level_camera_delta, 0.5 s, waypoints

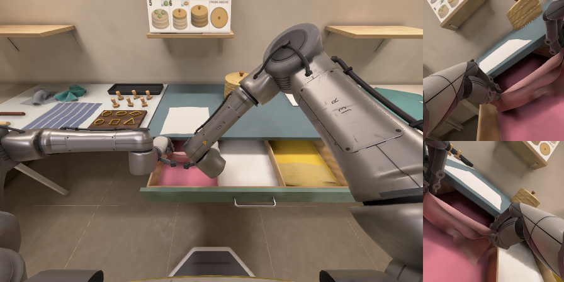R -16 534 430, 0 95 32, 0 -32 95, 0, tips 18 47 133, 25 61 136, 6 60 134, -11 55 131. L -200 525 434, 0 94 33, 0 33 -94, 0, tips 18 -47 135, 28 -57 136, 6 -57 136, -11 -51 131. Base. Head 0 46. Camera 1304, 0 72 69, 100 0 0

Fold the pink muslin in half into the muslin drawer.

R501484494502500500500t503526487i496480491m500494497r500500500 L499499488t504467484i492520491m500511495r500500500 B500500500
